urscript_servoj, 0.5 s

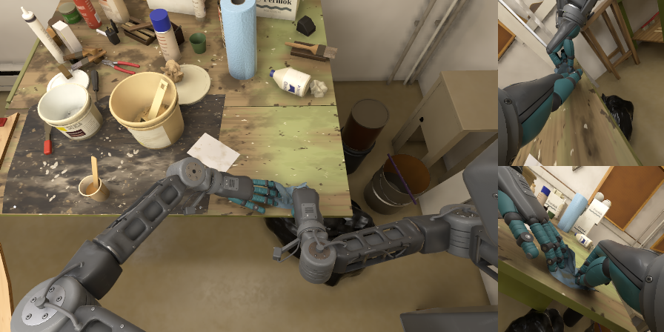R joints 42 9 -90 110 -24 -106 89, 419 75 818, 47 -5 -88, 87 -12 48, 0, tips 14 42 125, 18 51 126, 6 45 63, -10 43 56. L joints 60 65 -83 101 121 -54 -87, 447 214 786, 7 -17 -98, 18 97 -16, 21, tips 56 -104 74, 30 -134 105, 5 -146 110, -19 -144 98. Torso joints 359. Base. Camera 145 215 1587, 46 -3 -89, -13 -99 -4
servoj([0.7331, 0.1561, -1.5663, 1.9209, -0.4212, -1.8570, 1.5593]) # right
rq_move(255) # right
set_thumb([0.014, 0.042, 0.125]) # right
set_index([0.018, 0.051, 0.126]) # right
set_middle([0.006, 0.045, 0.063]) # right
set_ring([-0.010, 0.043, 0.056]) # right
servoj([1.0474, 1.1347, -1.4425, 1.7703, 2.1149, -0.9401, -1.5129]) # left
rq_move(199) # left
set_thumb([0.056, -0.104, 0.074]) # left
set_index([0.030, -0.134, 0.105]) # left
set_middle([0.005, -0.146, 0.110]) # left
set_ring([-0.019, -0.144, 0.098]) # left
set_torso([0.359])
set_base([0.000, 0.000, 0.0000])

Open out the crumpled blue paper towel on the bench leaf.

servoj([0.7280, 0.1650, -1.5698, 1.9203, -0.4147, -1.8585, 1.5574]) # right
set_thumb([0.018, 0.065, 0.115]) # right
set_index([0.020, 0.030, 0.116]) # right
servoj([1.0468, 1.2142, -1.3962, 1.7406, 2.1630, -1.0242, -1.5648]) # left
rq_move(180) # left
set_index([0.027, -0.143, 0.097]) # left
set_middle([0.005, -0.153, 0.102]) # left
set_ring([-0.025, -0.146, 0.096]) # left
set_base([0.000, 0.000, -0.0001])
